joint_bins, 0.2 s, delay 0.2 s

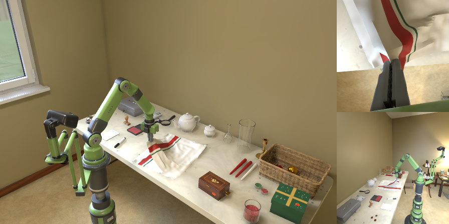R joints -38 35 111 -12 38 -25, 308 235 150, 2 -1 -100, 82 -58 2, 2. Camera 363 -1301 1153, 3 89 -45, 100 -4 0

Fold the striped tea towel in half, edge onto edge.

120 132 140 133 110 142 4
